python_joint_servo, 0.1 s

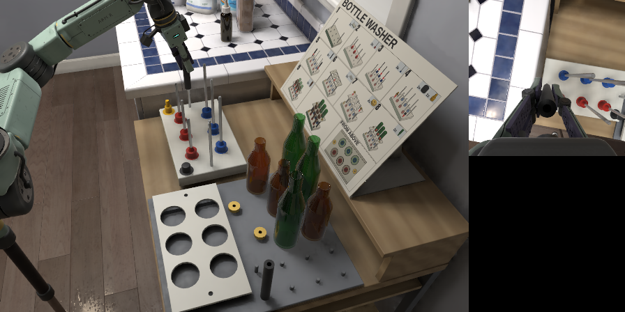R joints -89 95 66 87 -91 -97 -9, 664 410 991, 30 6 -95, 18 -98 0, 18. Torso joints 616. Base. Camera 527 -566 1582, 20 68 -70, 96 -27 1
arm.servo_j([-1.555, 1.650, 1.153, 1.512, -1.580, -1.688, -0.157])
arm.gripper.move(0.018)
torso.move(0.616)
base.move(0.000, 0.000, 0.000)

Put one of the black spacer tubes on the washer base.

arm.servo_j([-1.577, 1.613, 1.200, 1.556, -1.557, -1.646, -0.167])
arm.gripper.move(0.009)
torso.move(0.615)
